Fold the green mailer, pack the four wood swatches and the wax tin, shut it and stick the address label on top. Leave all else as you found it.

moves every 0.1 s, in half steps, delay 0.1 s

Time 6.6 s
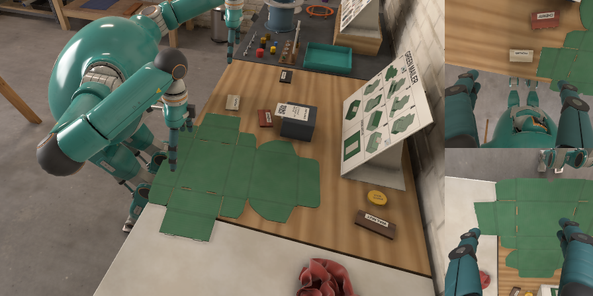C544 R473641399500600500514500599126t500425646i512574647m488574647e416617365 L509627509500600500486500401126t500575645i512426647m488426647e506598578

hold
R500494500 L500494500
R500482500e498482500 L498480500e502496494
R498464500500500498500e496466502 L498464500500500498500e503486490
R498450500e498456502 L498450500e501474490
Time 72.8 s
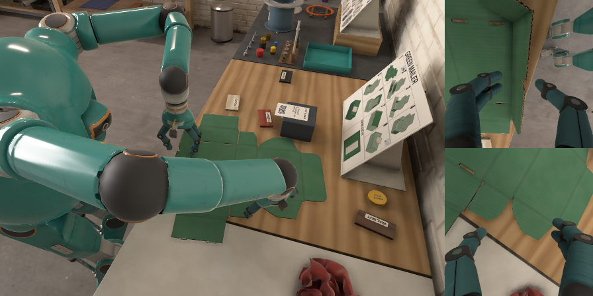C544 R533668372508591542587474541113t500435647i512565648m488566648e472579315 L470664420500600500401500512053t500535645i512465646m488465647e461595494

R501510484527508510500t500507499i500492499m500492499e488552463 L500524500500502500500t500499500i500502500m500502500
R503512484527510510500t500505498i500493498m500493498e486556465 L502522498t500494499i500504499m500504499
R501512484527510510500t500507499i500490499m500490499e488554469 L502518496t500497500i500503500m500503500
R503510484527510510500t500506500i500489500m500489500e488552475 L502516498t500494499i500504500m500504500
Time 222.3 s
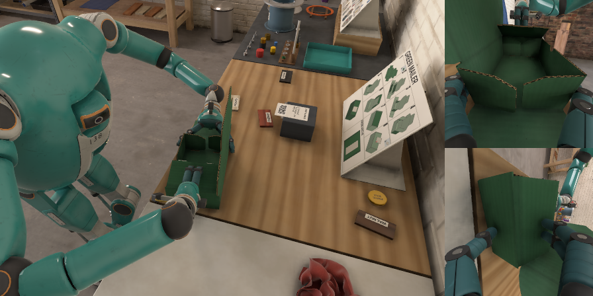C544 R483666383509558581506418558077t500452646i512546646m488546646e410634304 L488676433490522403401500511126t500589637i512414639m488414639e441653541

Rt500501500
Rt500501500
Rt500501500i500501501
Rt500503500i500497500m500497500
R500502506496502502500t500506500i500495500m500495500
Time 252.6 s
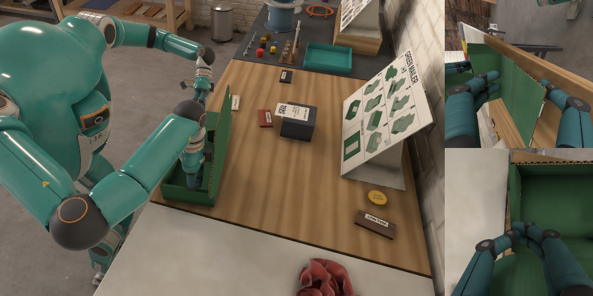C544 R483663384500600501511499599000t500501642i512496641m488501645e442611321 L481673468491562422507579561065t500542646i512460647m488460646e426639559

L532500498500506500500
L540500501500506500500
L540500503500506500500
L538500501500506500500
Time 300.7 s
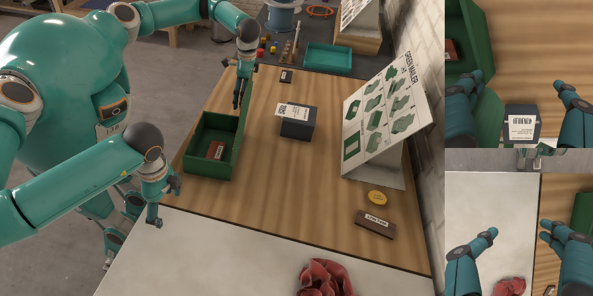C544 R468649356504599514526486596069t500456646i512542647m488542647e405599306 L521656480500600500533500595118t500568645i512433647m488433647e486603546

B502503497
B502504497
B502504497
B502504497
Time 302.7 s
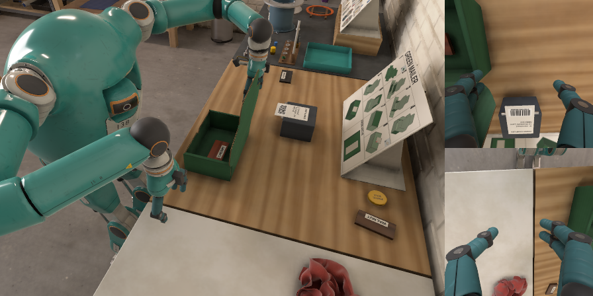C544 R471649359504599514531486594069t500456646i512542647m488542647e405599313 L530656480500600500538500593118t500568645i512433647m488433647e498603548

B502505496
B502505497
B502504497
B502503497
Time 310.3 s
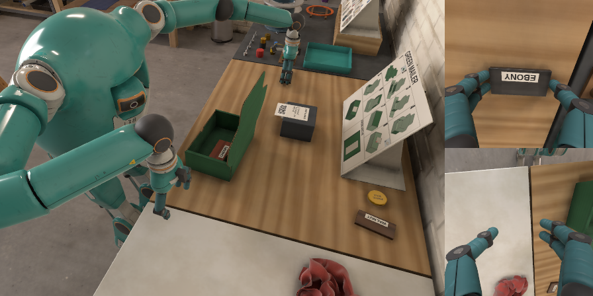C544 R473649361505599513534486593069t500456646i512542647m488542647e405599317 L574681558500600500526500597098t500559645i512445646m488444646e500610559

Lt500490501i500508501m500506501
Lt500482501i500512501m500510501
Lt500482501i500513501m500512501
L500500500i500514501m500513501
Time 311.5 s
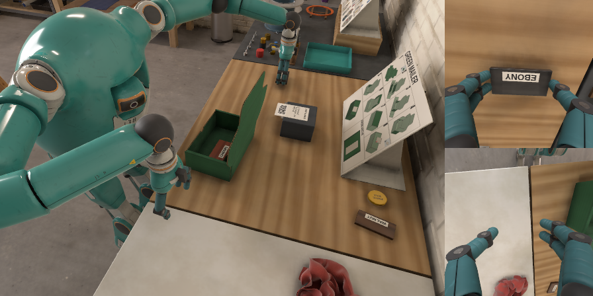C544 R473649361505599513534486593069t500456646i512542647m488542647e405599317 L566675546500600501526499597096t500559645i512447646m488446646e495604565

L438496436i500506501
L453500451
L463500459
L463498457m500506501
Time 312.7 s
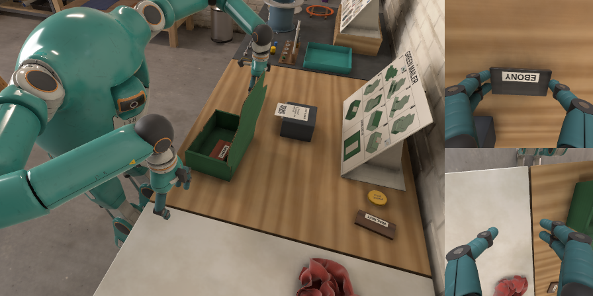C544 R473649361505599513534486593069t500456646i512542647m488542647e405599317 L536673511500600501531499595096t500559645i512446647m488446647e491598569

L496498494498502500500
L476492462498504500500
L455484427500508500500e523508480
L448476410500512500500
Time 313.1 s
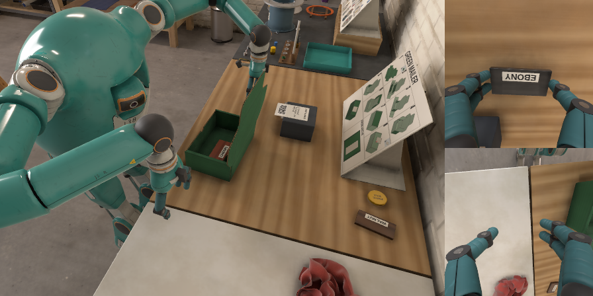C544 R473649361505599513534486593069t500456646i512542647m488542647e405599317 L532672506500600500533500594096t500559645i512446647m488446647e491599568

L454468413500510500500
L462456415500506502500
L465448418
L464450415
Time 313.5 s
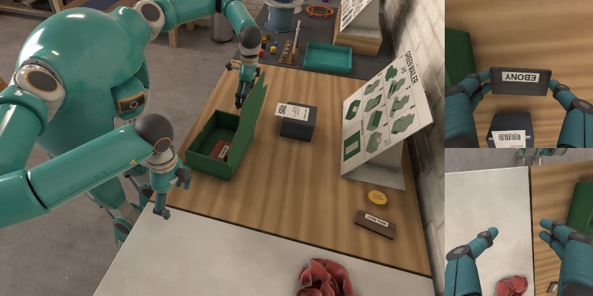C544 R473649361505599513534486593069t500456646i512542647m488542647e405599317 L523664487500600500539500592096t500559645i512446647m488446647e499602560

L462460413500500500500
L462472409
L462480405
L460490405
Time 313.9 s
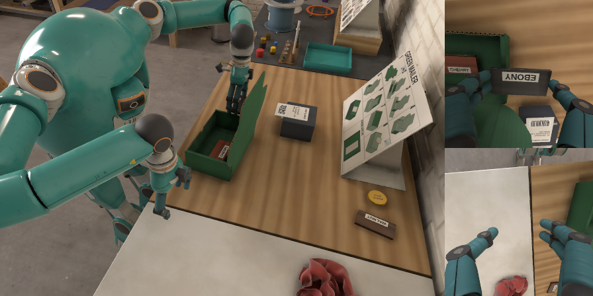C544 R473649361505599513534486593069t500456646i512542647m488542647e405599317 L514656468500600501539499592096t500559645i512446647m488446647e509606545

L456498405e531512402
L456506405
L458512403
L464530409
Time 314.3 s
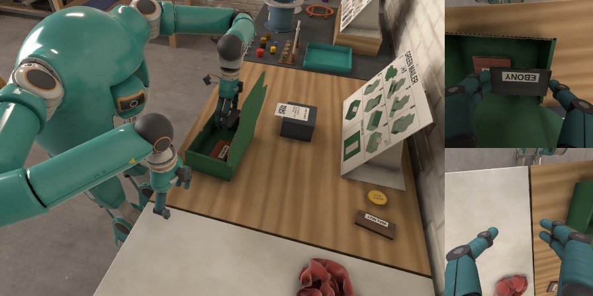C544 R473649361505599513534486593069t500456646i512542647m488542647e405599318 L505656448500600501539499592096t500559645i512446647m488446647e516609523

L471538420
L478552444
L484560469
L493558487
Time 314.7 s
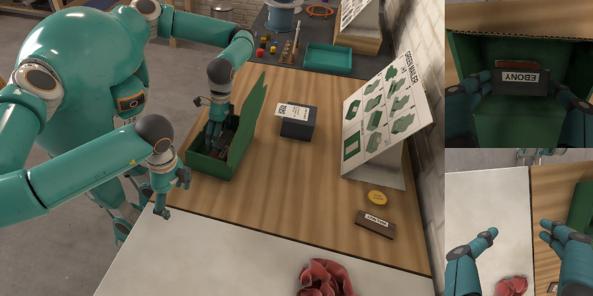C544 R473649361505599513534486593069t500456646i512542647m488542647e405599318 L499666433500600501539499592096t500559645i512446647m488446647e517616505

L500546498
L502530500
L502518500
L502508498
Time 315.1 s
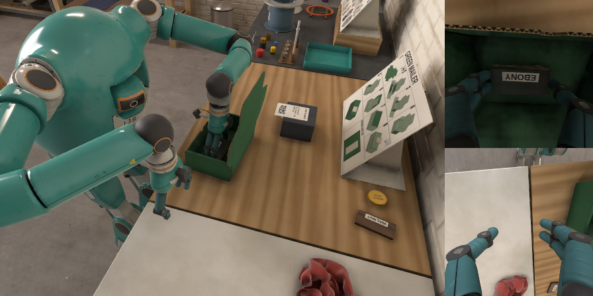C544 R473649361505599513534486593069t500456646i512542647m488542647e405599318 L499674432500600501539500592096t500559645i512446647m488446647e516621504

hold
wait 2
L500498502t500496501i500503500m500503500
L500494502t500501500i500500501m500500501
L500490500t500501500i500498500m500498500
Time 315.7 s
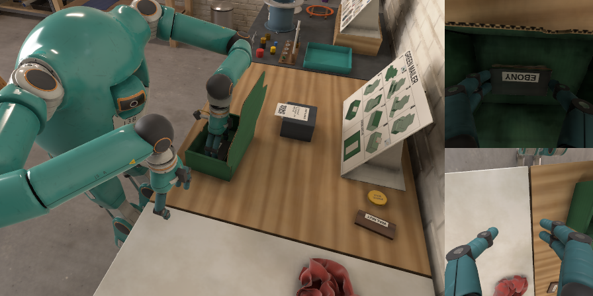C544 R473649361505599513534486593069t500456646i512542647m488542647e405599318 L499675432500600500539500592096t500559645i512446647m488446647e515622505

L500488498i500499500m500499500
L500478500t500503500i500496500m500496500
L500466504i500495500m500495500
L501458508t500502500i500495500m500495500
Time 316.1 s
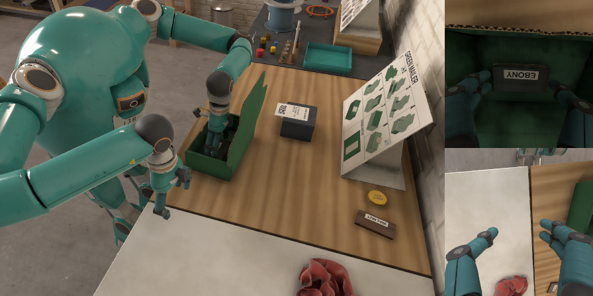C544 R473649361505599513534486593069t500456646i512542647m488542647e405599318 L499672432500600500539500592099t500560645i512445647m488444647e516620504

L507454516t500492500i500503500m500504500
L516448537i500503500m500504500
L524452558t500489500i500507500m500507500
L529468574t500491500i500511500m500511500
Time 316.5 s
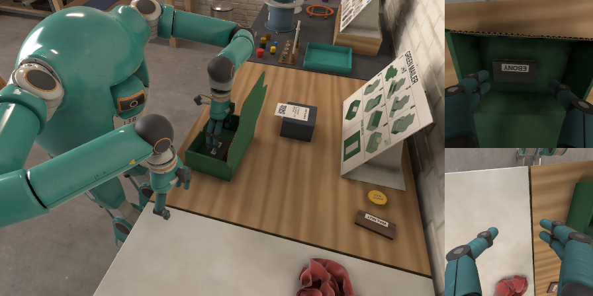C544 R473649361505599513534486593069t500456646i512542647m488542647e405599318 L500662436500600500539500592096t500557646i512443647m488444647e517615508

L529486580t500493500i500511500m500511500
L531496582t500495500i500511500m500511500
L533500578t500495500i500511500m500511500
L528512566t500495500i500511500m500512500
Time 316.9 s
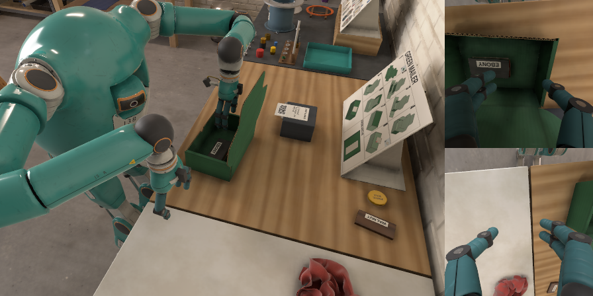C544 R473649361505599513534486593069t500456646i512542647m488542647e405599318 L507657453500600500539500592076t500548646i512455647m488455647e515611526

L521528549t500493500i500512500m500512500
L512540529t500493500i500512500m500512500e488506529
L505544510t500489500i500512500m500511500
L502536502t500488500i500506500m500506500
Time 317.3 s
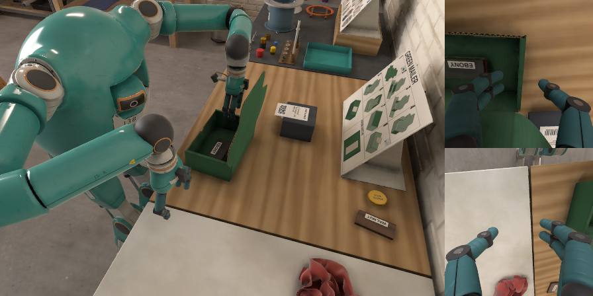C544 R473649361505599513534486593069t500456646i512542647m488542647e405599318 L512663464500600500539500592055t500541646i512468647m488469647e512611538

L502524500t500488500i500505500m500504500
L502512500t500497499i500505499m500505499
Lt500490497i500511497m500510497
Lt500497499i500502499m500502499
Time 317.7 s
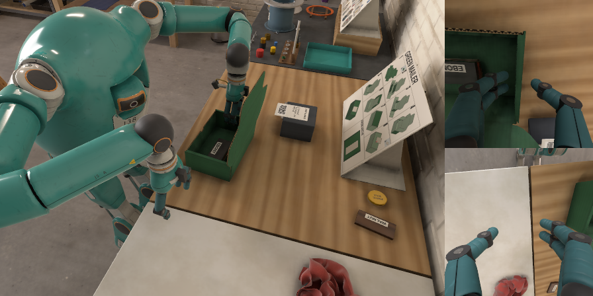C544 R473649361505599513534486593069t500456646i512542647m488542647e405599318 L512668464500600500539500592036t500528646i512476647m488476647e511613539

Lt500491499i500505499m500505499
Lt500500501i500501501m500501501
Lt500498501i500502501m500502501
Lt500498501i500503501m500502501
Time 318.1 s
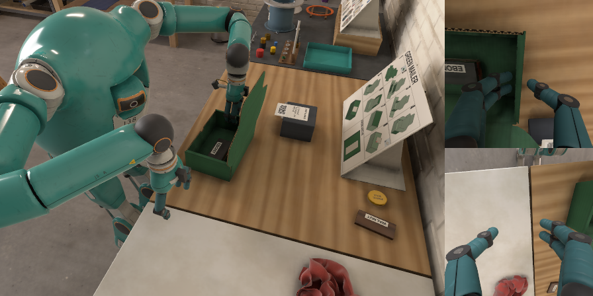C544 R473649361505599513534486593069t500456646i512542647m488542647e405599318 L512668464500600500539500592023t500522644i512482646m488482645e511613539

Lt500497501i500504501m500503501
Lt500496500i500505500m500504500
Lt500496500i500505500m500505500
Lt500495500i500506500m500505500
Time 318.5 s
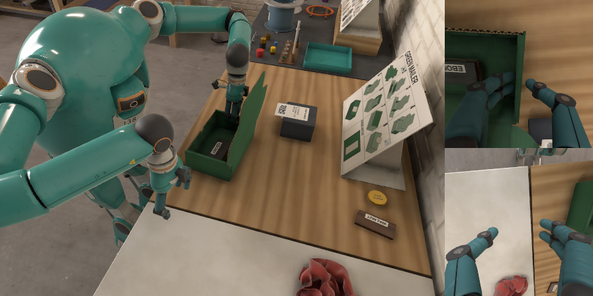C544 R473649361505599513534486593069t500456646i512542647m488542647e405599318 L512668464500600500539500592017t500519645i512486647m488485647e511613539

Li500505500m500505500
Lt500496501i500500499m500505500
Lt500496500i500499499m500505500
Lt500498500m500501500
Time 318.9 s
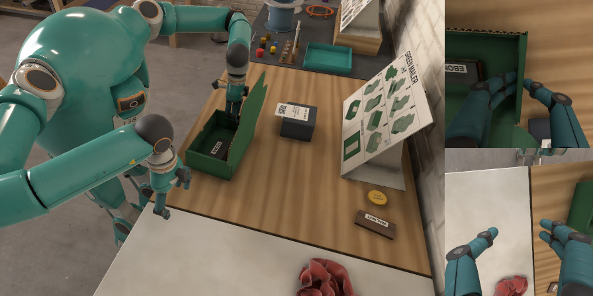C544 R473649361505599513534486593069t500456646i512542647m488542647e405599318 L512668464500600500539500592008t500515646i512489647m488490647e511613539

Lt500490495i500510497m500509496
L500502500t500480489i500518493m500517491
Lt500473483i500523489m500523487
Lt500474484m500522488
Lt500474485
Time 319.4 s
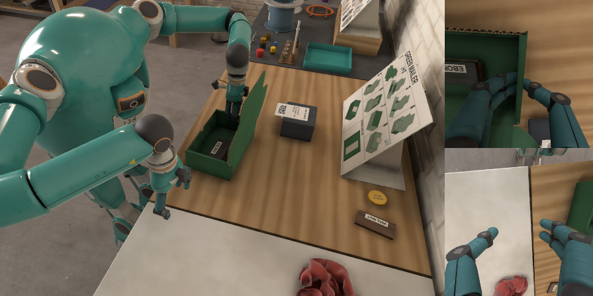C544 R473649361505599513534486593069t500456646i512542647m488542647e405599318 L512669464500600500539500592003t500512644i512491646m488491646e511613539

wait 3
L498500502500498500500
L496500504500494500500
L494500506500490500500
L491500507500484500500
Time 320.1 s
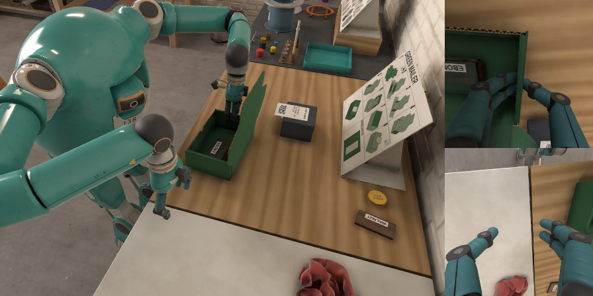C544 R473649361505599513534486593069t500456646i512542647m488542647e405599318 L511669464500600500536500593003t500512644i512491646m488491646e511613539

L489502509500480500500
L487502509502478498500
L485502509502476500500
L485502509500476500500
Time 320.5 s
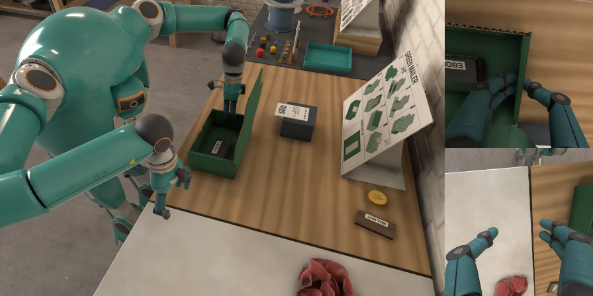C544 R473649361505599513534486593069t500456646i512542647m488542647e405599318 L509669466500600501522499597003t500512644i512492645m488491646e510613541

L483502509500476500500
L483502509500474500500
L484502507500474500500
L484502505500474500500
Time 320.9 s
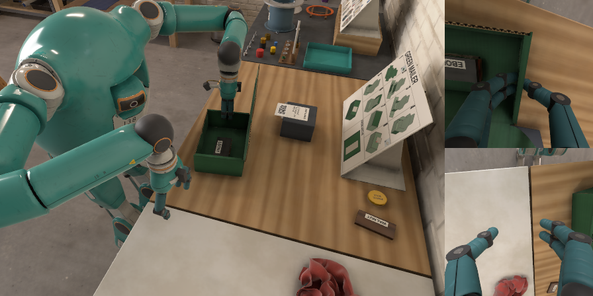C544 R473649361505599513534486593069t500456646i512542647m488542647e405599318 L506669468500600500504500600003t500512644i512492645m488491646e509614543

L486502503500476500500
L488502503500478500500
L488502503502480500500
L490502501502482500500
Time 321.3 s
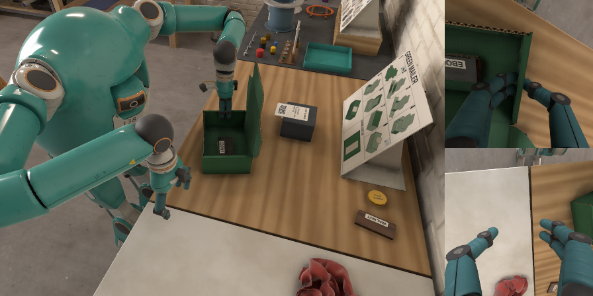C544 R473649361505599513534486593069t500456646i512542647m488542647e405599318 L503669469500600500488500599003t500512644i512492645m488491646e509614543

L492500499500486500500
L496500500500490500500
hold
R502500498t500498500i500502500m500502500 Lt500481490i500516493m500518492
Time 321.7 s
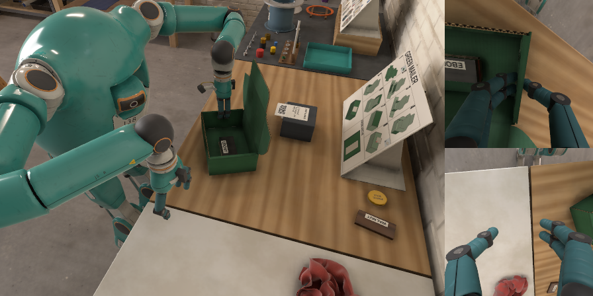C544 R473649361505599513534486593069t500456646i512542647m488542647e405599318 L501669469500600500479500598003t500512644i512492645m488491646e509614543

R515502491498494500500 Lt500493497i500505498m500506498
R531502482494486502500t500496500i500504500m500504500 L500500500t500501500i500499500m500499500
R546502473492480501500 L500498500t500502500i500498500m500498500
R556502468492476501500t500496500i500504500m500504500 L500492500t500499500i500500499m500500499
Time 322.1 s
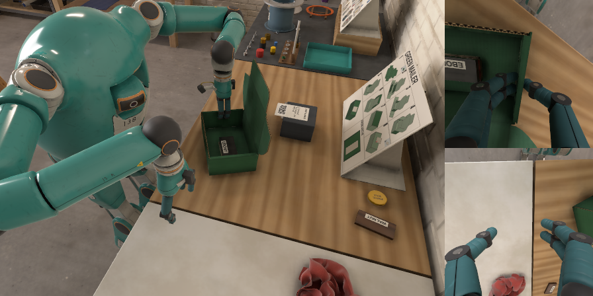C544 R477649359503599511528488595075t500453646i512545647m488545647e408600318 L501668469500600500479500598007t500514645i512491646m488489647e509614543

R560500468490474501500t500496500i500504500m500504500 L500478500t500500499i500499500m500499500
R562500472490474501500i500504500m500504500 L500462500t500503500i500497500m500497500
R566500476490474499500t500496500i500505500m500505500 L500452502t500515500i500484500m500484500
R567502480490474499500 L497448510t500519500i500482500m500483499
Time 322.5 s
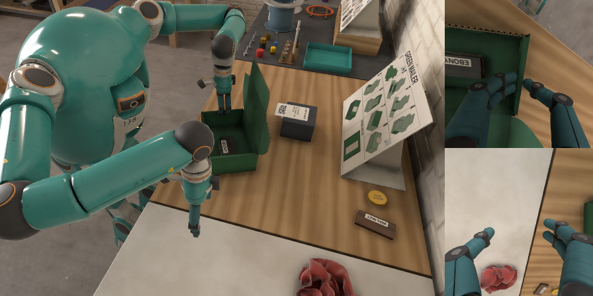C544 R490649352500600505509495599083t500449646i512549647m488549647e420603321 L501663469500600500479500598012t500516645i512488646m488487647e510612543

R565500486492474499500t500495500i500505500m500505500 L495446538t500511501i500486501m500487500
R563500492494474500500t500497500i500503500m500503500 L491450568m500495500
R562500496496476500500t500495500i500505500m500505500 L488466585500506502500
R564504496498476498500t500497500i500503500m500503500 L488480591500510502500t500499500
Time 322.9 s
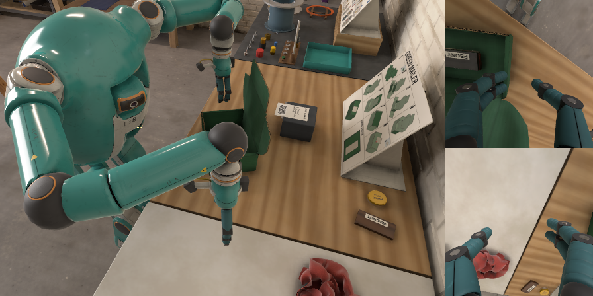C544 R504650349500600501490499599092t500445646i512554647m488554647e432605327 L500652479500600500479500598041t500530646i512472647m488472646e506603551

R566506496500476498500t500494500i500505500m500506500 L492486590500518500500
R566508498498476498500t500497500i500503500m500503500 L498488588500522500500
R562508502498478500500t500495500i500505500m500505500 L502492584502524500500
R556508504500480500500t500497500 L503498576502522500500
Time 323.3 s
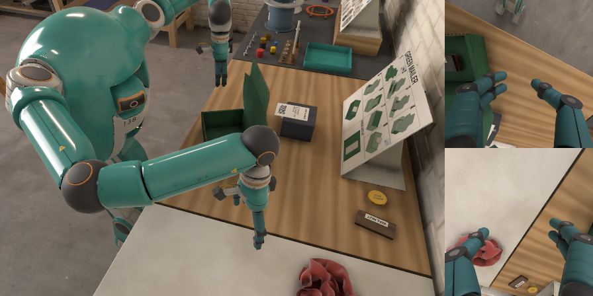C544 R518651348500600500472500596102t500440646i512559647m488559647e444605335 L499649498500600500493500600040t500529646i512472647m488472646e487588570

R542506501500486498500t500496500i500504500m500504500 L502500562500518502500
R526504500498490498500 L503498548500512502500
R512502499 L502496526500506500500
hold
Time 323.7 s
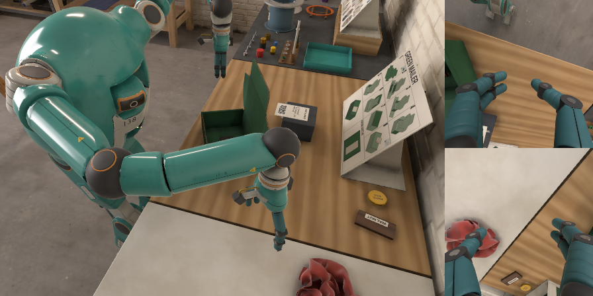C544 R526652348500600500462500593110t500436646i512563647m488563647e452604342 L500649511500600501504500600040t500529646i512472647m488472646e469570575

hold
hold
hold
R498500498 B500500501
R496500496500502500500 B500499503
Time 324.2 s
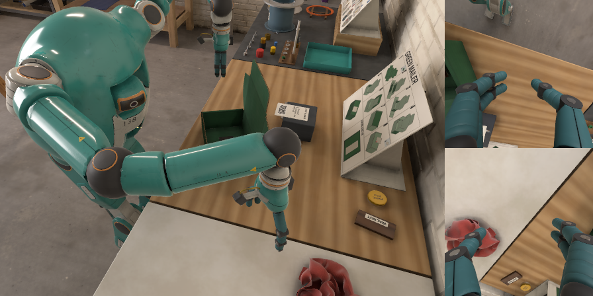C544 R526652348500600500463500593111t500435646i512563647m488563647e452604342 L500648511500600500505500600040t500529646i512472647m488472646e468569575

R492500493 B500498506
R489500489500504500500 B500498508
R485500485500504500500 B500497510
R483500485500504500500 B500496512
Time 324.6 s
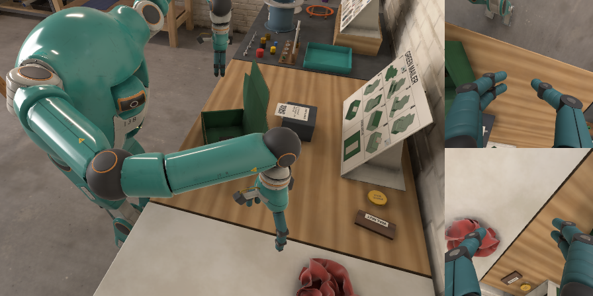C544 R526652348500600500463500593111t500435646i512563647m488563647e452604341 L499648512500600500503500600040t500529646i512472647m488472646e466569576

R481500483502506500500e479494481 B500496514
R477500480502508500500 L500500500 B501495516
R475500478500508500500 B501495517
R474502476500508500500 B500494519
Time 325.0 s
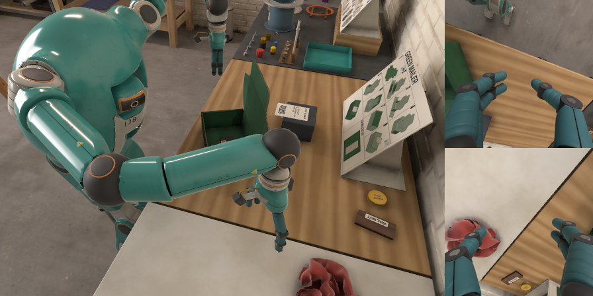C544 R526652348500600500463500593111t500435646i512563647m488563647e452604337 L496648514500600500499500600040t500529646i512472647m488472646e461569577

R472500474500508500500 B500494520
R468498474500508500500 B500494522
R468500472500508502500 B501494522
R468500472500510500500 B501493523
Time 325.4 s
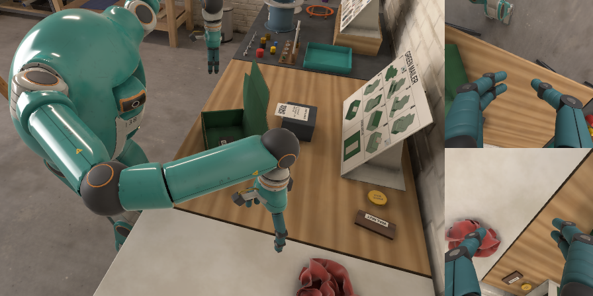C544 R526652348501600500463500593111t500435646i512563647m488563647e453604332 L491648517500600500493500600040t500529646i512472647m488472646e453569578

R468500470500510500500 B501493524
R466500470500510500500 B500493524
R466500472500510500500 B500493524
R466500472500510500500 B500493524
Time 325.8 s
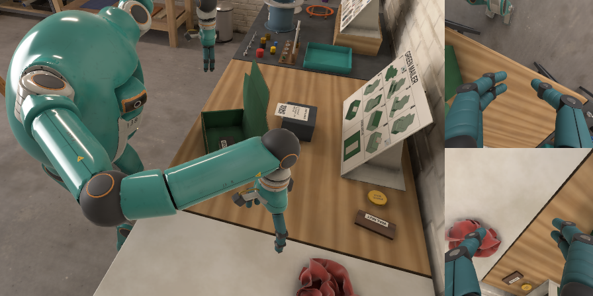C544 R526652347501600500463500593111t500435646i512563647m488563647e454604327 L486649521500600500486500599040t500529646i512472647m488472646e443569578

R468500472500510502500 B501493524
R468500472502510502500 B501493523
R470502474502508500500 B500493522
R470500474500508500500 B500493521
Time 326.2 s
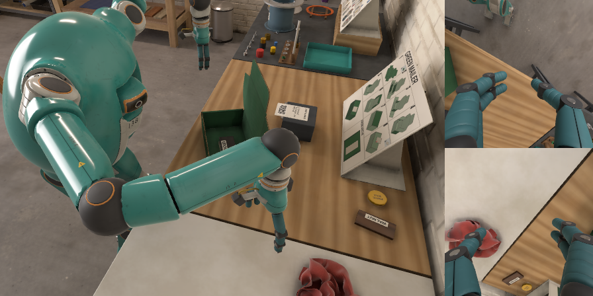C544 R526652347500600500464500593111t500435646i512563647m488563647e456604323 L481649524500600500479500598040t500529646i512472647m488472646e434569578

R472500476500508500500 B500494520
R475500478500508500500 B501495518
R477500480500506500500 B501495516
R479498481500506500500 B500496515
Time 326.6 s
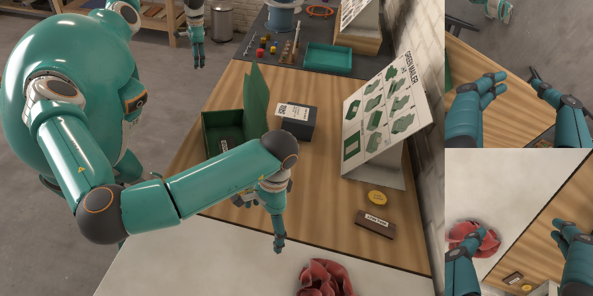C544 R525652347500600500464500593111t500435646i512563647m488563647e456602319 L476648526500600500473500596040t500529646i512472647m488472646e426569577

R481500483500506502500 B500496514
R485500487500504500500 L498500500 B500497511
R489500489500504500500 B500497509
R491502491 B500498507
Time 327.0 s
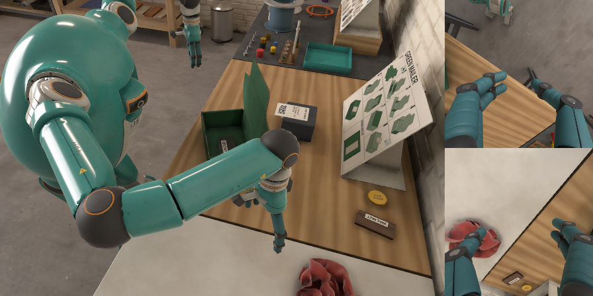C544 R525652347500600500463500593111t500435646i512563647m488563647e457601316 L473649528500600500469500595040t500529646i512472647m488472646e420569577

R494500496 B500498505
hold
R498500498500502500500
R496500498 B500500501
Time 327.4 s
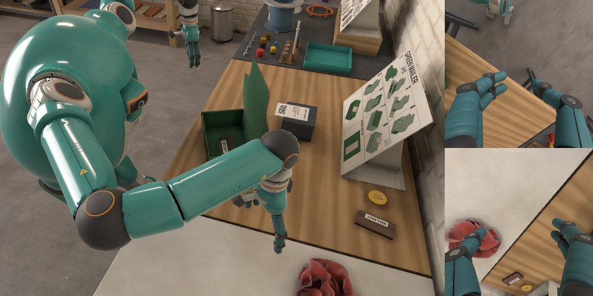C544 R525652347500600500463500593111t500435646i512563647m488563647e458601316 L471649528500600500468500595040t500529646i512472647m488472646e418569576

R494500496 B500499503
R494500494500502500500 B500499505
R493500491 B500498507
R489500491500504500500 B500498508
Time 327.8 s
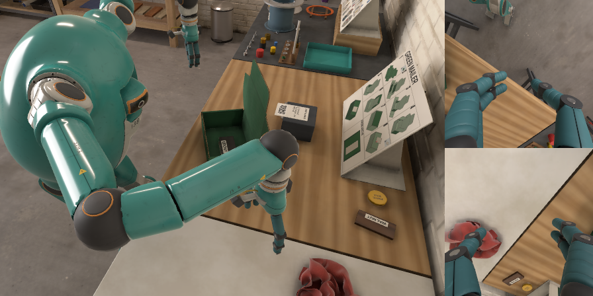C544 R525652347500600500464500593111t500435646i512563647m488563647e457600315 L471649528500600500467500594040t500529646i512472647m488472646e417569576

R487500489500504500500 B500497509
R485500487500504500500 B501497510
R483500485500504500500 B501497511
R483500483500506500500 B500496513
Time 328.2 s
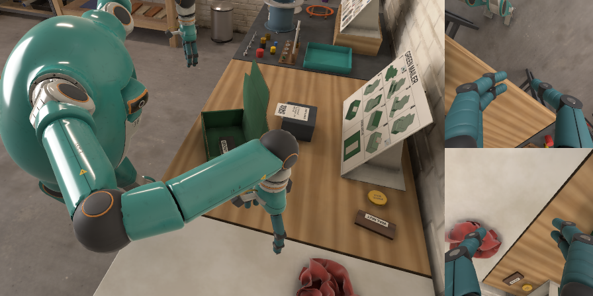C544 R525652347500600500464500593111t500435646i512563647m488563647e458599314 L468649529500600500465500594040t500529646i512472647m488472646e414569576

R481500485500506500500 B500496514
R477500480500506500500 B500496515
R477500480500506500500 B500495515
R479500481500506500500 B500495516
